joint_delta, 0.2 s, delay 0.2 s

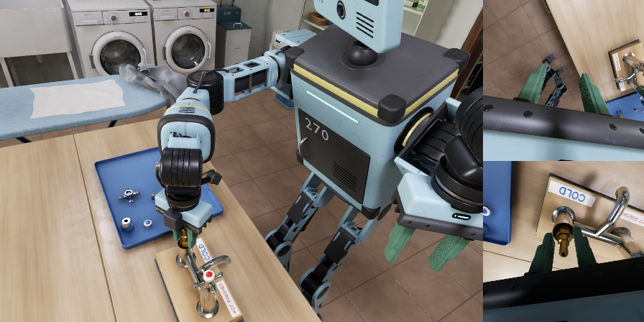R joints 108 0 -87 58 86 -92 -148, 568 23 979, 0 0 -100, -44 90 0, 29. L joints 152 67 -99 107 -65 113 -91, 389 372 1214, 0 1 -100, 71 -71 0, 50. Torso joints 455. Base. Camera 755 427 1563, -49 -61 -63, -82 57 9

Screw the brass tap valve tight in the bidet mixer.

R500500500500500499497471 B500500500
